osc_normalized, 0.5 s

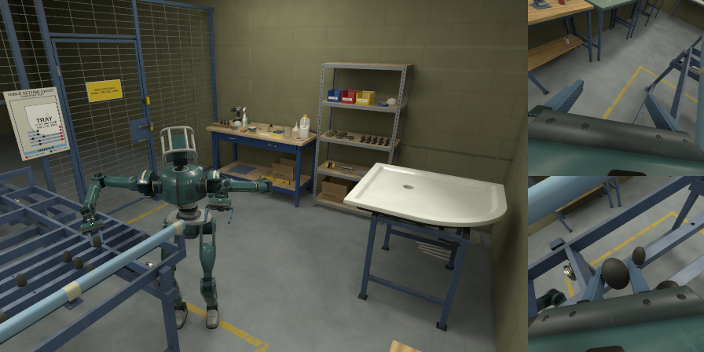R 412 -394 137, 63 44 -64, 57 -82 0, 39. L 493 278 320, 85 -9 -52, -10 -99 1, 110. Base. Camera 1939 493 1141, -93 1 -37, 1 100 0

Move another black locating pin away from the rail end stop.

[-0.617, 0.273, -0.003, -0.001, -0.007, 0.550, 0.47, 0.000, 0.000, 0.000, 0.000, 0.000, 0.000, -1.00, 0.000, 0.000, 0.000]
